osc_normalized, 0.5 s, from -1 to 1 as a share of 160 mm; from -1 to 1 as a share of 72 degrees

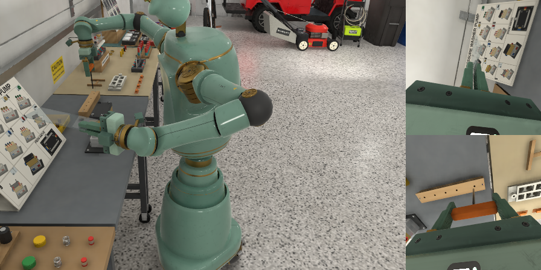R 449 -418 1004, -3 1 -100, -21 -98 0, 79. L 435 354 1099, 82 -57 0, 0 0 -100, 5. Base. Camera 342 1269 1567, -24 -84 -49, -97 25 4

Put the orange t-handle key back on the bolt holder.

[-0.007, -0.003, -0.100, 0.001, -0.004, 0.001, -0.26, 0.000, 0.000, 0.000, 0.000, 0.000, 0.000, 1.00, 0.000, 0.000, 0.000]
